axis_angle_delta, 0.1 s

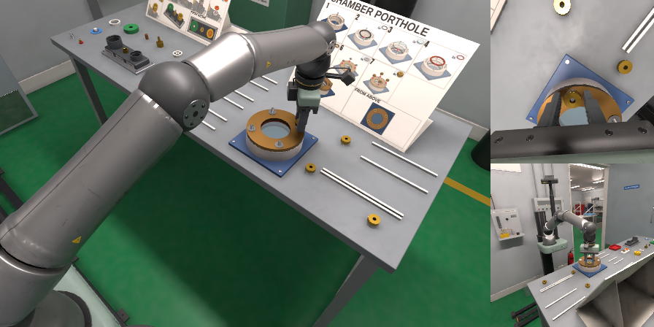R 741 -44 75, 0 0 -100, -78 -63 0, 34. Base. Camera 174 -328 621, 50 41 -76, 66 -75 2

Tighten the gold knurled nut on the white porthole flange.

position: 0.0 0.0 0.0; rotation: 0.00 0.00 1.00 19.7
base: 0.0 0.0 0.0
